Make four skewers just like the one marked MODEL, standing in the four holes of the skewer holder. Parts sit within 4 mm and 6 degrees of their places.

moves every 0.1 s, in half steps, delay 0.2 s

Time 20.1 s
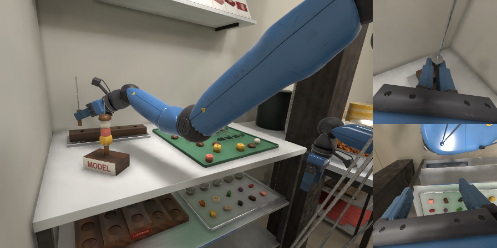C515 R624590410495600506421500438094e670533339 L399541428410542511512500599013e508524366

L502518507
L502514507
L502508504
hold
hold
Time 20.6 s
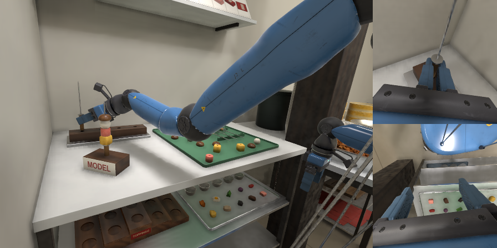C515 R624590410495600506421500438094e670533339 L399546430410542511512500599013e508523367

hold
hold
L498500499
L498502499
hold
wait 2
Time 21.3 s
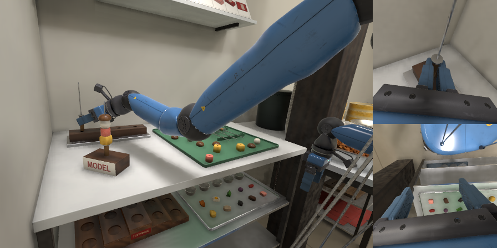C515 R624590410495600506421500438094e670533339 L399546430410542511513500599013e508524367

hold
L500502500
L500504500
L501504498
L501506498
hold
L500502500
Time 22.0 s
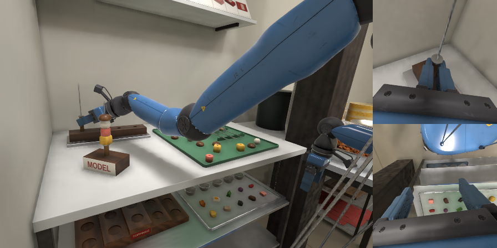C515 R624590410495600506421500438094e670533339 L399547430410542511513500599013e508524366

hold
hold
hold
L500500500
L500504500
L500508500
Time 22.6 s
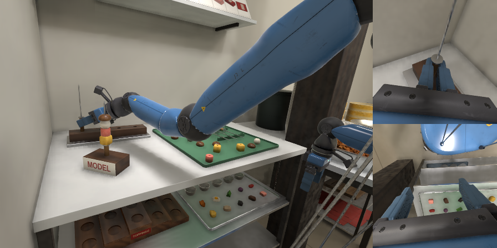C515 R624590410495600506421500438094e670533339 L399548430410542511512500599013e508524366

L501510498
L501512498
L500514500
L500510500
L500504500
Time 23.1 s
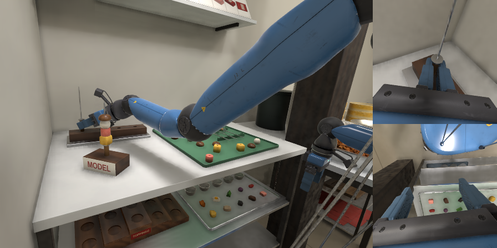C515 R624590410495600506421500438094e670533339 L399551430410542511513500599013e508524366

hold
hold
hold
L500500500500500500515
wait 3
L501498498
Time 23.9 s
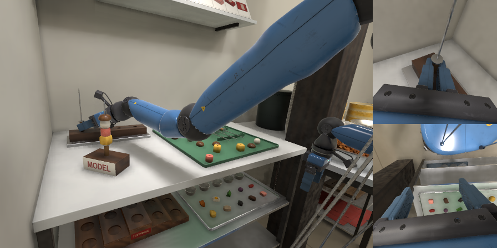C515 R624590410495600506421500438094e670533339 L399552430410542511512500599018e508524367

hold
hold
hold
hold
hold
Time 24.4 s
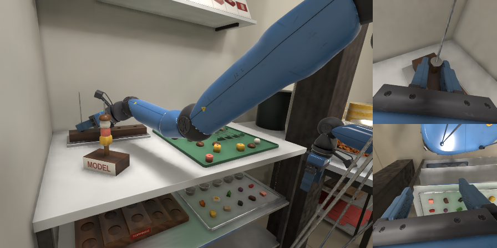C515 R624590410495600506421500438094e670533339 L399552430410542511513500599028e508524366

L503496500
L510492498
L520488498
L527484499
L535476498503498500500
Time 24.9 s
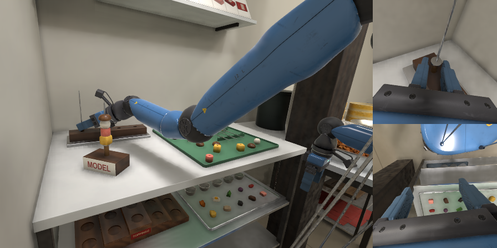C515 R624590410496600506421500438094e670533339 L401550429410542511513500599028e510526366

L545474499507498498500
L555482507516496493500
L561492515525494489500
L563500522529494488500
L559500526530494486500
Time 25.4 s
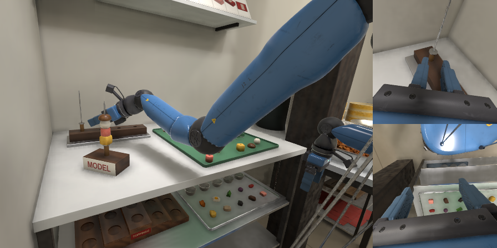C515 R624590410496600506421500438094e670533339 L415546431412545514509488599028e518532363

L558500528531492485500
L561500527530490483500
L562500526531490482500
L561498527531490482500
L562500526528490482500
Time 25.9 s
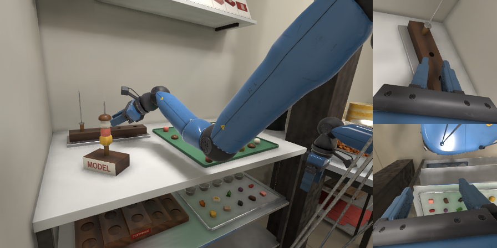C515 R624590410496600506421500438094e670533339 L432546438418552522498458591028e525535362

L562500526528490482500
L562500526528488482500
L562500526527488481500
L562500526525488479500
L561500527525488479500
